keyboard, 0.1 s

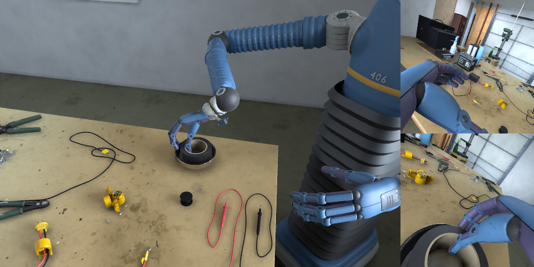R -63 693 834, -28 92 -28, -96 -26 10, 33, tips 15 16 145, 23 65 142, 6 65 142, -11 64 138. L 233 455 430, -70 40 60, 68 12 72, 116, tips 15 27 139, 23 -111 142, 6 -111 142, -11 -111 137. Camera 749, 0 60 80, 100 0 0

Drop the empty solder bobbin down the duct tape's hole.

R> d1 r7 x3
